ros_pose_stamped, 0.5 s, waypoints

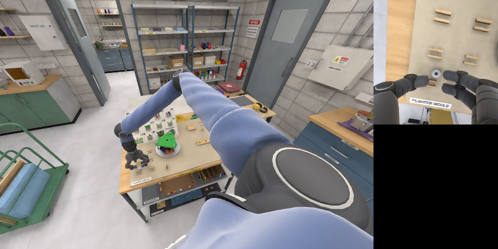R 726 -129 906, 0 0 -100, -28 -96 0, 26, tips 0 -25 159, 15 24 160, -15 24 160. Base. Camera 122 -62 1740, 57 -50 -65, -66 -75 0
pose: {position: {x: 0.7265, y: -0.1288, z: 0.9059}, orientation: {x: -0.990, y: 0.141, z: -0.001, w: 0.000}}
gripper: {position: 0.0261}
thumb: {thumb_x: 0.0000, thumb_y: -0.0250, thumb_z: 0.1589}
index: {index_x: 0.0152, index_y: 0.0236, index_z: 0.1602}
middle: {middle_x: -0.0152, middle_y: 0.0237, middle_z: 0.1601}
base: {forward: 0.0000, left: 0.0000, turn_left: 0.000}

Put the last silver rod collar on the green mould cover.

pose: {position: {x: 0.7274, y: -0.1296, z: 0.8781}, orientation: {x: -0.990, y: 0.141, z: -0.001, w: 0.000}}
gripper: {position: 0.0324}
thumb: {thumb_x: 0.0000, thumb_y: -0.0282, thumb_z: 0.1588}
index: {index_x: 0.0152, index_y: 0.0268, index_z: 0.1602}
middle: {middle_x: -0.0152, middle_y: 0.0269, middle_z: 0.1601}
base: {forward: 0.0000, left: 0.0000, turn_left: -0.001}
